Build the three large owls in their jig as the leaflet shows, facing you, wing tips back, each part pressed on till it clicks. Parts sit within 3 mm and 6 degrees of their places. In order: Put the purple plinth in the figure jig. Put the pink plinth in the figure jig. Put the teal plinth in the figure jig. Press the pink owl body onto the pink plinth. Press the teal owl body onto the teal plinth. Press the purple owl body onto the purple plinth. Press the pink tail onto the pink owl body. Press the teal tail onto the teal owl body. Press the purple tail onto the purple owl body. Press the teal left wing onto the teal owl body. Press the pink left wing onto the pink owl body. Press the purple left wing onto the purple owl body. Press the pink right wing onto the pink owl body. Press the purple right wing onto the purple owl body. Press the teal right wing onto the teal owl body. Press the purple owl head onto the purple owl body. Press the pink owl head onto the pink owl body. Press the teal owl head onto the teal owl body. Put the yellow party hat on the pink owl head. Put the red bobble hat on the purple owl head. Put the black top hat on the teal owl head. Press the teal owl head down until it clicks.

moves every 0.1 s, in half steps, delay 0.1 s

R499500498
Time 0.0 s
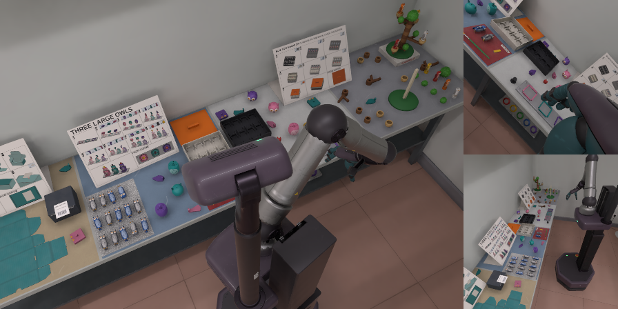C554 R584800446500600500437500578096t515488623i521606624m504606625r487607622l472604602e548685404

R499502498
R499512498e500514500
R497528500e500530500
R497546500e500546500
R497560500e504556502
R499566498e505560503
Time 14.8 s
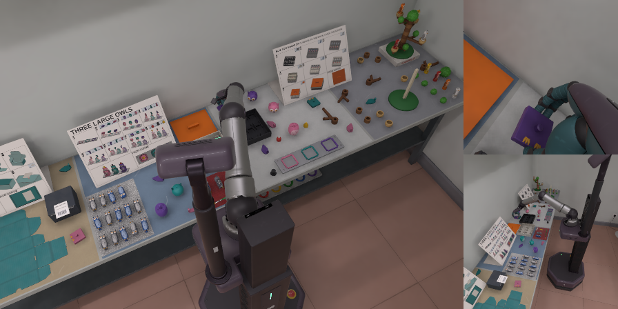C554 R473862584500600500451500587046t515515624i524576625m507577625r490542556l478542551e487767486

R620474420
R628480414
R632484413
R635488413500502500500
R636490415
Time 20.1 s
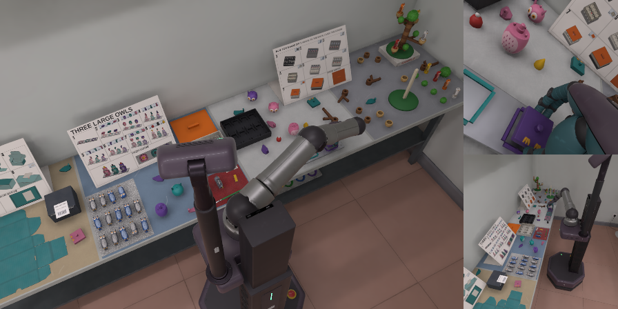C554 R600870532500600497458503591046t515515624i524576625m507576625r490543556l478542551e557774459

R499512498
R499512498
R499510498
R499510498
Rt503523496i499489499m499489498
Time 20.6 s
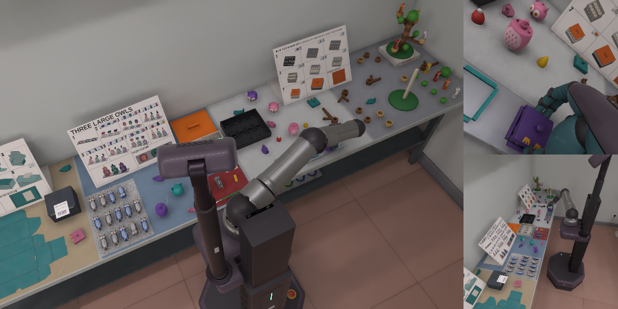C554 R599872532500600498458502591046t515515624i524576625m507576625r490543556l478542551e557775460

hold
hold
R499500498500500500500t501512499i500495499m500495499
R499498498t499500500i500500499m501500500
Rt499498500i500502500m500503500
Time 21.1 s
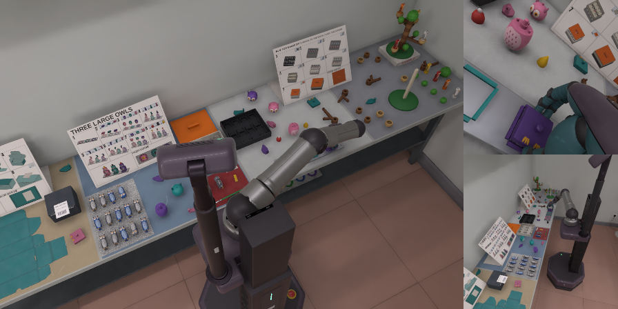C554 R599873532500600498458502591047t516514625i524576625m506576625r490543556l478542551e558776459

Rt499497500i500504500m500505500
Rt499492499i500511500m500512500r500499502l500499501
Rt499490500i500512500m500515500r501496503l501497503
Rt500494500i500508500r500499505l500499503
R499494498t500498500m500503500r500499504l501498505
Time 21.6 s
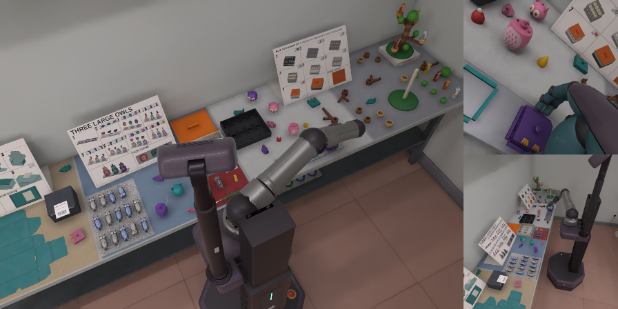C554 R599872532500600498458502591066t515506624i524586625m507587625r490542557l478541552e558775459

R498472497r500501505
R489448493499500498500r500499505l500500503
R462424484498498497500l500500502
R429416472492498493500r500500502l500500502
R393420462490498490500r500500501
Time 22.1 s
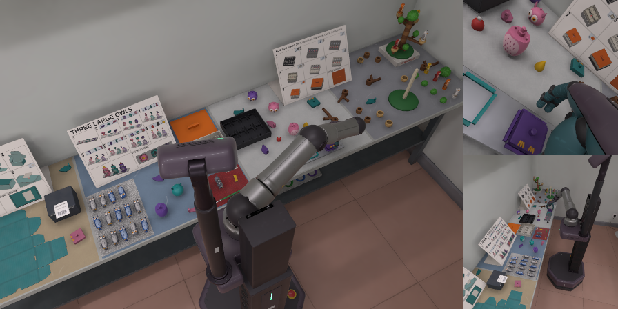C554 R598866532501600497458503591071t515504624i524589625m507590625r490540565l478540558e556769459

R370434452487498490500e410358490
R355448446484496490500l501500501
R349460441484496490500
R347468440483496488500
R347472440483496488500
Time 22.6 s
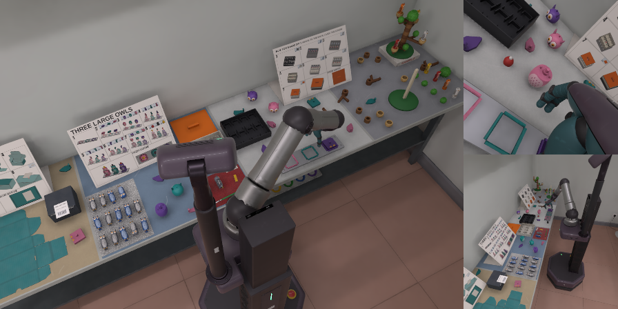C554 R573853523508599489457513589071t515504624i524589625m507590625r490540566l479539560e539741456

R347478440484496490500
R346480441484496490500
R345484440485496491500
R345486440487496490500
R346488438488496492500
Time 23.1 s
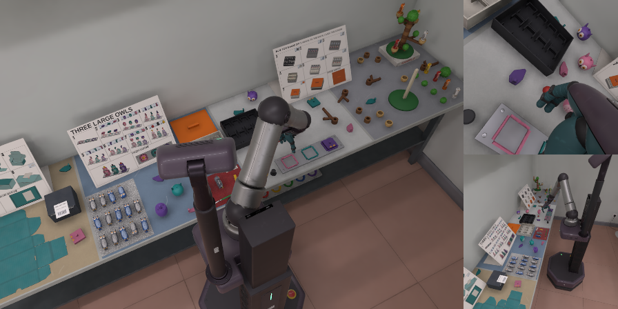C554 R543849510516596479456526586071t515504624i524589625m507590625r490540566l479539560e519725451

R347488440488496492500e392460471
R347490440488496492500
R346492441489498493500
R347494440491498495500
R347494440492498496500
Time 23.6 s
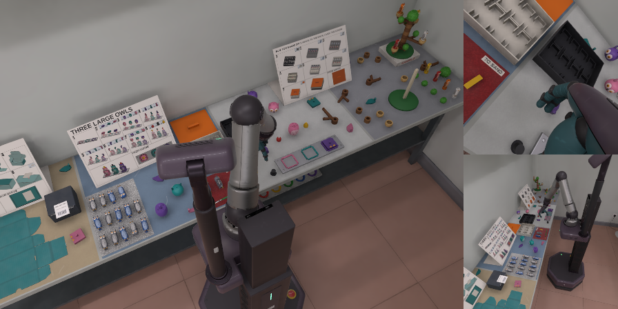C554 R512847498523593472456536582071t515504624i524589625m507590625r490540566l479539560e498716444

R349496439492496496500
R354496442492496496500
R397498457
R443498476
hold
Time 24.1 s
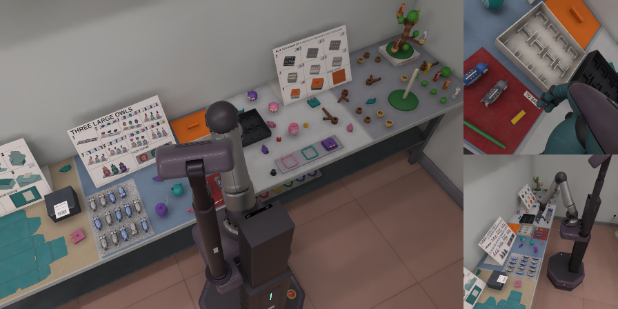C554 R481846486527591467456541579071t515504624i524589625m507590625r490540566l479539560e479713435

hold
hold
hold
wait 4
R454500480500498500500
R406500462
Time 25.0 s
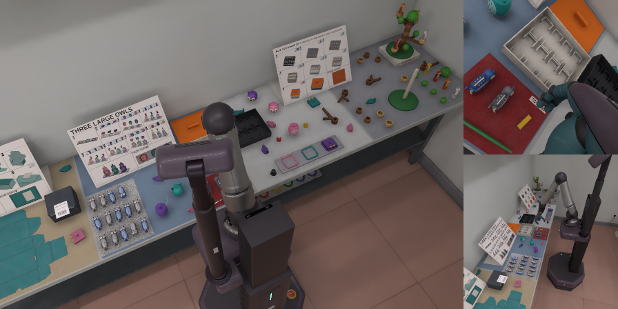C554 R480846486526591467456542579071t515504624i524589625m507590625r490540566l479539560e479713435

R365498446497496500500
R353498441
R349498439498496501500
R349500439e426508442
R351498437502496503500e427512440
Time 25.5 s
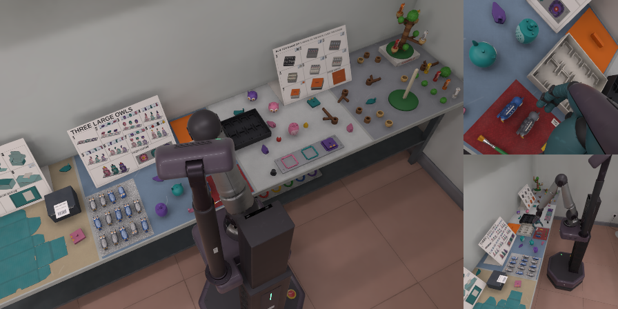C554 R456846477527590467454543578071t515504624i524589625m507590625r490540566l479539560e468713427

R349498439504498505500e429514439
R351498437502496506500e434518440
R351498437503496508500e437522440
R351498437505496506500e439526439
R351498437506498508500e439528436
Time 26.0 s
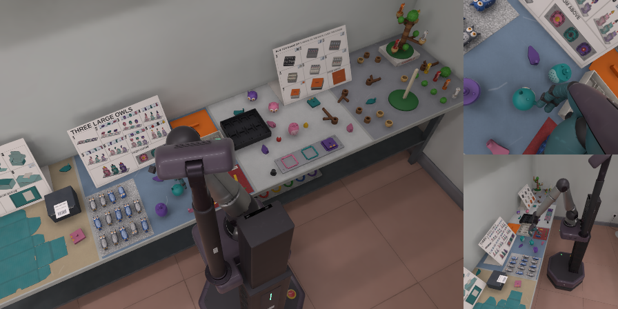C554 R422846463525592469451540577071t515504624i524589625m507590625r490540566l479539560e451717412

R352500439507498509500
R352498439509498511500
R352498439510496510500
R352498436512496511500
R352498436512496511500
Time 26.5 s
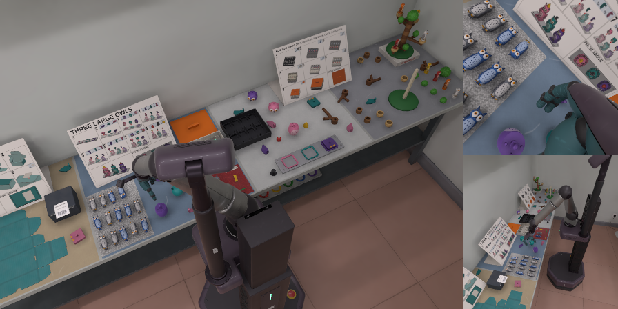C554 R394846453521594474448533578071t515504624i524589625m507590625r490540566l479539560e441723402

R351498437513496513500
R351498437513496513500
R351498437513496513500
R352498436514496514500
R353498438516496513500e449586433
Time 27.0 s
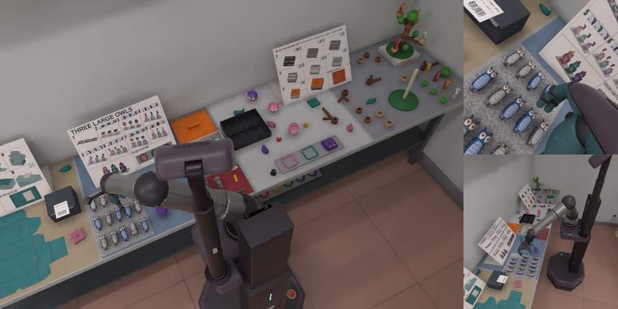C554 R363846440514597483443522579071t515504624i524589625m507590625r490540566l479539560e430734388

R353498438517496515500
R353498438517496515500
R360500440514498514500
R373500443513498513500
R396500453512498511500
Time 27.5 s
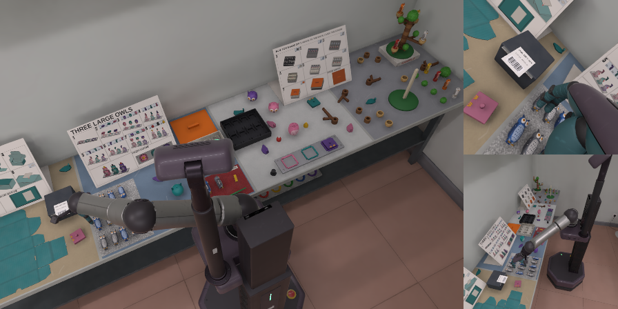C554 R330846427505600495440507580071t515504624i524589625m507590625r490540566l479539560e419756376

R420500464510498510500
R453498479
hold
hold
hold
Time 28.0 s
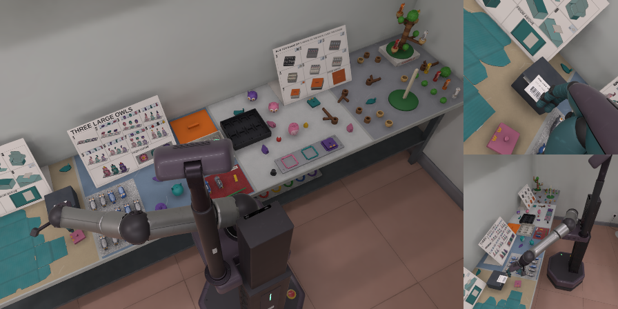C554 R316846421500600500439500579071t515504624i524589625m507590625r490540566l479539560e415765375

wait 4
R503496500
hold
hold
hold
R499518498
R495540497
